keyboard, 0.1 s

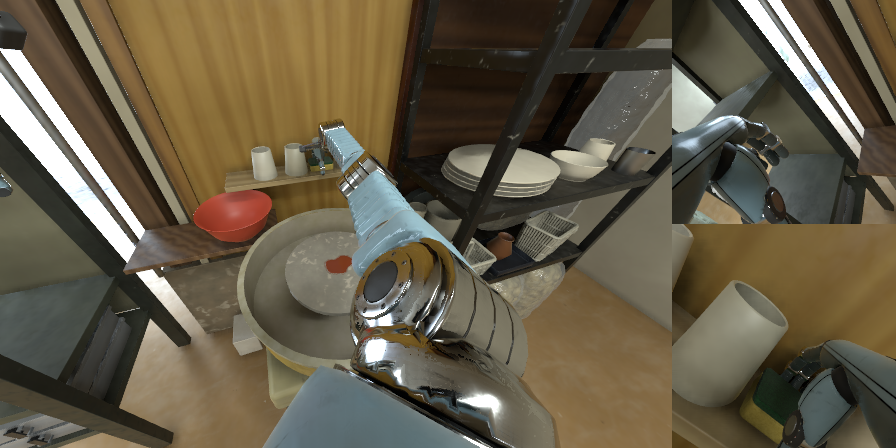R -66 367 850, 1 99 10, -25 -9 96, 104, tips 16 29 127, 25 149 128, 6 149 127, -11 150 122, -28 153 106. L -459 127 265, 0 100 0, 89 0 -46, 108, tips 16 -23 126, 25 -155 127, 6 -155 127, -11 -156 122, -28 -156 103. Camera 580, 0 62 78, 100 0 0

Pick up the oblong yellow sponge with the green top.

-
